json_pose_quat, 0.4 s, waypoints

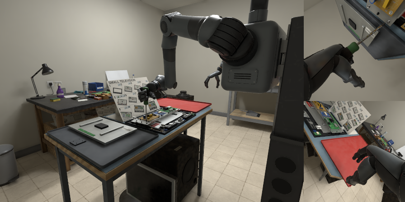R 447 -535 184, 0 1 -100, 86 51 0, 63, tips 16 7 123, 27 86 125, 6 86 125, -16 86 121. L 479 225 188, -65 73 -19, -75 -61 25, 30, tips 17 6 124, 24 -40 68, 6 -41 67, -13 -37 60. Base. Camera -131 809 370, 67 -71 -22, -73 -69 -1
{"right": {"position": [0.447, -0.535, 0.184], "rotation": [0.002, -0.493, -0.870, -0.002], "gripper": 0.063, "thumb": [0.016, 0.007, 0.123], "index": [0.027, 0.086, 0.125], "middle": [0.006, 0.086, 0.125], "ring": [-0.016, 0.086, 0.121]}, "left": {"position": [0.479, 0.225, 0.188], "rotation": [0.184, -0.660, 0.401, 0.608], "gripper": 0.030, "thumb": [0.017, 0.006, 0.124], "index": [0.024, -0.040, 0.068], "middle": [0.006, -0.041, 0.067], "ring": [-0.013, -0.037, 0.060]}, "base": [0.000, 0.000, 0.000]}

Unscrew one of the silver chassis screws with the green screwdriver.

{"right": {"gripper": 0.062, "thumb": [0.017, 0.008, 0.123], "index": [0.027, 0.085, 0.125], "middle": [0.006, 0.087, 0.125]}, "left": {"position": [0.496, 0.235, 0.189], "rotation": [0.273, -0.591, 0.496, 0.575], "gripper": 0.032, "index": [0.024, -0.041, 0.066], "middle": [0.006, -0.043, 0.062], "ring": [-0.013, -0.038, 0.058]}}
